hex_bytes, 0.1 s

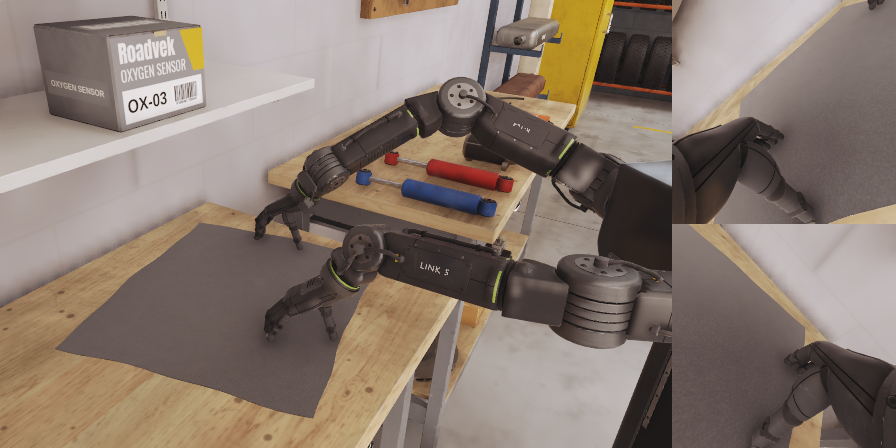R -94 553 1008, -1 100 0, -92 -1 38, 81, tips 13 -11 103, 18 89 104, 2 89 106, -11 90 102, -24 88 86. L -24 554 705, -1 100 0, 99 1 -11, 81, tips 12 10 103, 18 -89 104, 3 -92 105, -11 -90 102, -24 -88 86. Camera 1465, 2 45 89, 100 -5 0

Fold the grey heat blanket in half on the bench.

80282B7FC7FA7F67830008008008008008008007FB7F480780080080080080080083A86A80080B7FC780000800800800800800800800800800800800800800800800
